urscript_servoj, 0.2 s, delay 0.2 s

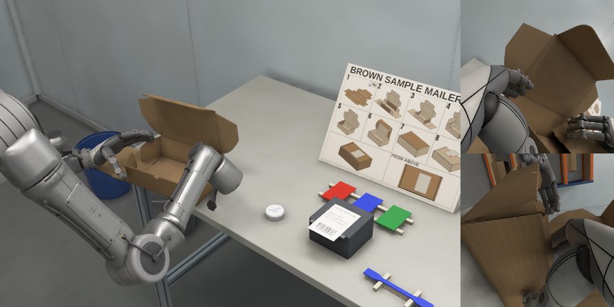R joints 15 25 -17 95 80 -52 -104, 645 -140 855, 67 33 -67, -19 94 27, 36, tips 15 26 133, 26 81 135, 7 74 133, -12 77 131. L joints -5 12 -13 100 106 -26 -24, 542 60 877, 27 -95 -14, -92 -22 -31, 104, tips 7 24 126, 25 -125 126, 7 -126 128, -8 -127 123. Torso joints 832. Base. Camera -249 -1177 1846, 56 60 -57, 69 -72 -8
servoj([0.2630, 0.4346, -0.2972, 1.6529, 1.3888, -0.9006, -1.8118]) # right
rq_move(168) # right
set_thumb([0.015, 0.026, 0.133]) # right
set_index([0.026, 0.081, 0.135]) # right
set_middle([0.007, 0.074, 0.133]) # right
set_ring([-0.012, 0.077, 0.131]) # right
servoj([-0.0895, 0.2055, -0.2270, 1.7372, 1.8522, -0.4569, -0.4202]) # left
rq_move(0) # left
set_thumb([0.007, 0.024, 0.126]) # left
set_index([0.025, -0.125, 0.126]) # left
set_middle([0.007, -0.126, 0.128]) # left
set_ring([-0.008, -0.127, 0.123]) # left
set_torso([0.832])
set_base([0.000, 0.000, 0.0000])

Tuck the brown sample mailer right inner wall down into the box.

servoj([0.2641, 0.4344, -0.2979, 1.6523, 1.3878, -0.9007, -1.8109]) # right
rq_move(177) # right
set_thumb([0.016, 0.030, 0.132]) # right
set_index([0.026, 0.080, 0.135]) # right
servoj([-0.0888, 0.2018, -0.2102, 1.7140, 1.8758, -0.4868, -0.4298]) # left
set_thumb([0.008, 0.015, 0.130]) # left
set_index([0.025, -0.117, 0.132]) # left
set_middle([0.006, -0.117, 0.133]) # left
set_ring([-0.011, -0.118, 0.129]) # left
set_base([0.000, 0.000, 0.0001])
